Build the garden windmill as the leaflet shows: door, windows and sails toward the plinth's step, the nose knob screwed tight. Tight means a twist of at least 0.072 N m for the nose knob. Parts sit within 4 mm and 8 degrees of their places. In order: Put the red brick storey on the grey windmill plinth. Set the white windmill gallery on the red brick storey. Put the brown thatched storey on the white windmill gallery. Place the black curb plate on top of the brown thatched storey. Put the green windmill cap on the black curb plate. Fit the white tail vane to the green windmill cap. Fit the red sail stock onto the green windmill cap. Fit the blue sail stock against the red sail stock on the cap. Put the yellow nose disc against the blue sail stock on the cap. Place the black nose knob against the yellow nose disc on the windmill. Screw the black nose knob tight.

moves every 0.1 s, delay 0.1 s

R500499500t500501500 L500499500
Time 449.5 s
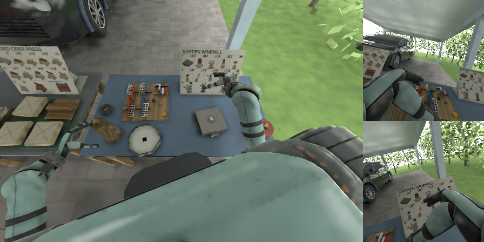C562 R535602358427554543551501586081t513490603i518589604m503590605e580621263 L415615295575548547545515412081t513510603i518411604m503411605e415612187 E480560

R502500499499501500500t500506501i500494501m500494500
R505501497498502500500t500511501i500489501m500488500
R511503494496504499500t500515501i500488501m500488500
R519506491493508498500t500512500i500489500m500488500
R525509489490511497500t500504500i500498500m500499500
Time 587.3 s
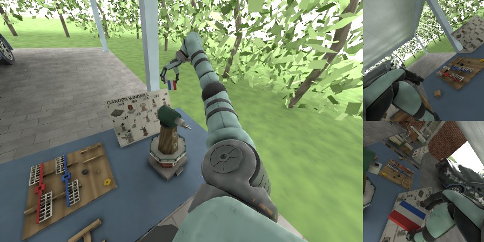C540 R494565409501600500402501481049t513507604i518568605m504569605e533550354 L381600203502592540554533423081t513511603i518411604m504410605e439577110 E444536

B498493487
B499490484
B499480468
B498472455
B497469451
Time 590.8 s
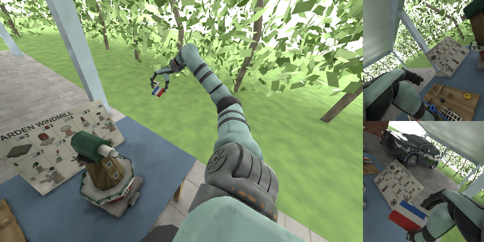C540 R480568391483596478405490529049t513507604i518568605m504569605e555562353 L381601203502591541555533423081t513511603i518411604m504410605e440578114 E444536

R487499482489514503500
R486497483489514502500
R486496483488514502500e503499499
R485496483488514502500t501516499i498490499
R485496483488513501500
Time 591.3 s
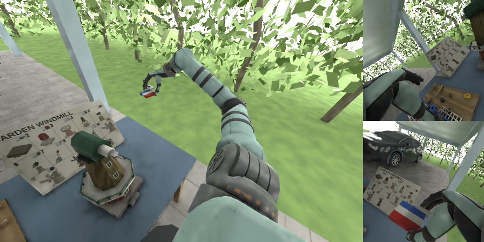C540 R472567382472589465416494553049t513507604i518568605m504569605e559562352 L381601204502591541555533423081t513511603i518411604m504410605e440578114 E444536

R485496483488512501500
R485495483488512501500
R485495483487512500500
R485495483486512500500
R485495483487512500500
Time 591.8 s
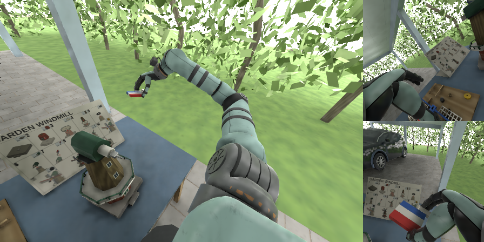C540 R461564371460578452433511573049t513507604i516568605m503569605e559557353 L381602204502591541555533423081t513511603i518411604m504410605e440578114 E444536

R485495483487512499500
R485496483486511499500
R485496483486510499500
R485495484485510498500
R485496484485510498500
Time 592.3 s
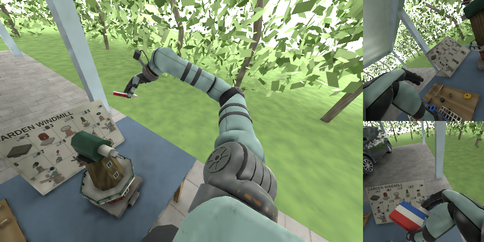C540 R452562363452567443449531580049t513507604i516568605m503569605e554552354 L381602204502591541555533423081t513511603i518411604m504410605e440578114 E444536

R484496483485509498500
R485496483485509498500
R485496482485508498500
R485496482485507497500
R485496483484507497500t500516499i501490499
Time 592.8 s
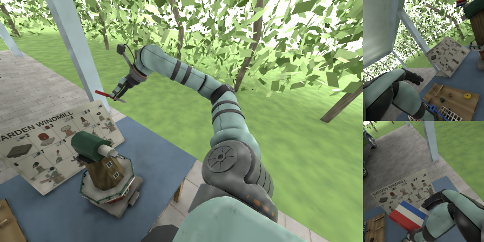C540 R441559352443550434466559574049t513507604i516568605m503569605e546552356 L381602204502591541555533423081t513511603i518411604m504410605e440578114 E444536

R484497483484507497500
R484497483484507496500
R485495483484506496500
R485495482484505497500
R485496482483505496500
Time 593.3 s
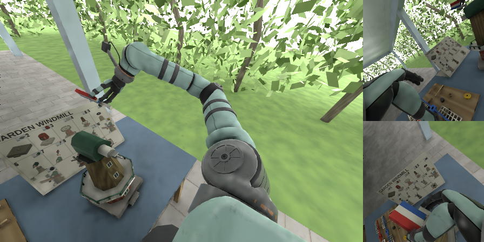C540 R432557343438533429480581555049t513507605i518568605m504569605e536551357 L381602203502591541555533423081t513511603i518411604m504410605e440578114 E444536

R485497483483504496500e479506500
R485497484483503496500e480507499
R486498483483503496500e482506499
R487499480484503496500
R488502478483503496500
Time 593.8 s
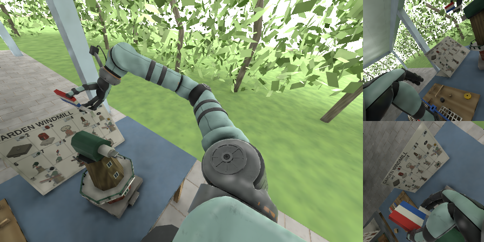C540 R423555334435514426491596526049t513507605i518568605m504569605e525553357 L382601203502591541555533423081t513511603i518411604m504410605e440577114 E444536

R490504477483502496500
R493508477485501496500
R495510480488501497500
R497510486492500498500
R499507492495500499500
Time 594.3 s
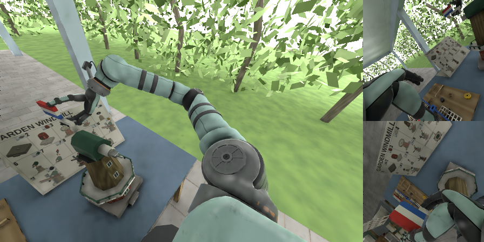C540 R417559322433499426499600499049t513507605i518568605m504569605e519558356 L382601203502591541555533423081t513511603i518411604m504410605e441577114 E444536

R501504497
hold
hold
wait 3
R502499501
hold
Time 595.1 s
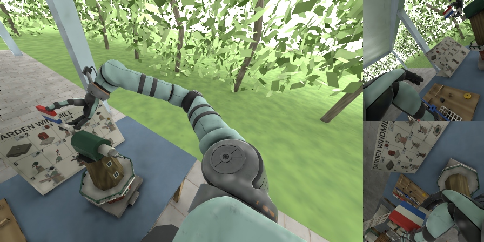C540 R417561321433497426500600496049t513507605i518568605m504569605e519560356 L382601203502591541555533423081t513511603i518411604m504410605e441577114 E444536

hold
hold
R502499500
R502500500
R502501500
R502502500
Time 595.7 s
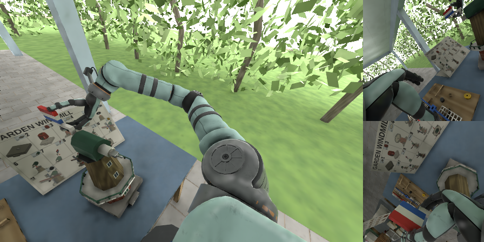C540 R417562322433497426500600496049t513507605i518568605m504569605e520561356 L382601203502591541555533423081t513511603i518411604m504410605e441577114 E444536

R502503500500501501500
R502504500
R502504500
R502504500
R501504499
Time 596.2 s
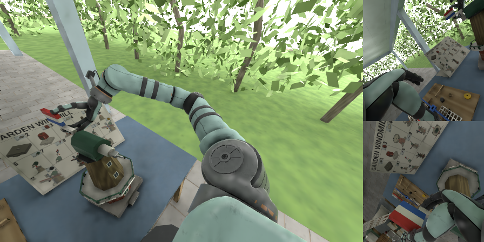C540 R418564322432496427499600496049t513507605i518568605m504569605e521562356 L382601203502591541555533423081t513511603i518411604m504410605e441577114 E444536

R501504499
R501504500
R501504500
R502504500
R502504500
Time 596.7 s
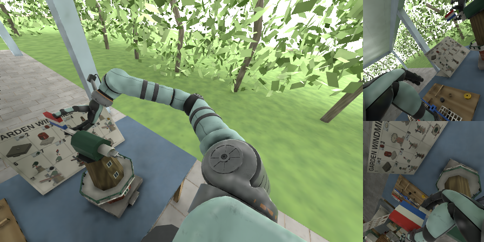C540 R418568322432496427499600496049t513507605i518568605m504569605e521564356 L382601203502591541555533423081t513511603i518411604m504410605e440577114 E444536

R501504500
R501504500
R501504500
R501503500
R501502500
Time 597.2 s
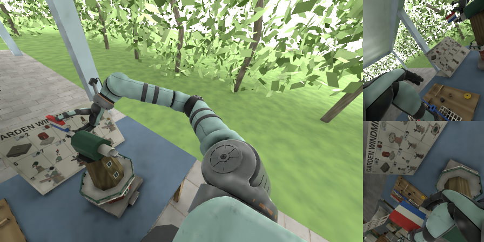C540 R418571322432496427499600496049t513507605i518568605m504569605e521565355 L382601203502591541555533423081t513511603i518411604m504410605e440577114 E444536

hold
hold
Rt499516498i500491499m501496499
Rt499507500i500496500m500498500
Rt500499500i500501500m500501500
hold
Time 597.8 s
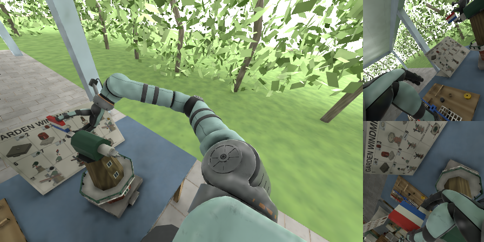C540 R418571322432496427499600496050t513506605i518567605m504568605e521566355 L382601203502591541555533423081t513511603i518411604m504410605e440577114 E444536

Rt500499500i500502500m500502500
Rt500499500i500502500m500503500
Rt500497500i500504500m500504500
Rt499491500i500511500m500511500
Rt499490500i500512500m500512500
